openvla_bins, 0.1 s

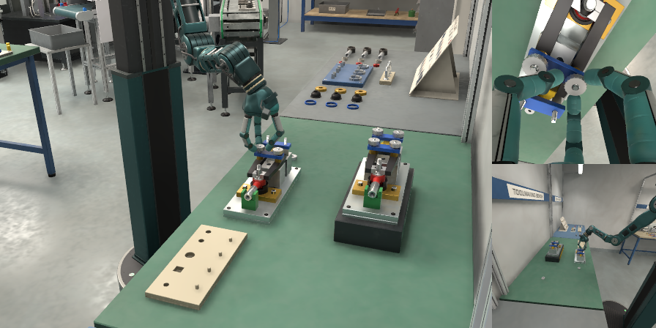R 39 -52 1429, 1 91 42, -92 -15 35, 29, tips 0 -23 151, 19 11 151, -20 12 151. Base. Camera 699, -2 -90 -43

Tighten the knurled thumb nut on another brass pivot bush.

127 128 129 129 91 111 56 128 128 128 128 128 128 128 128 128 128 128 128
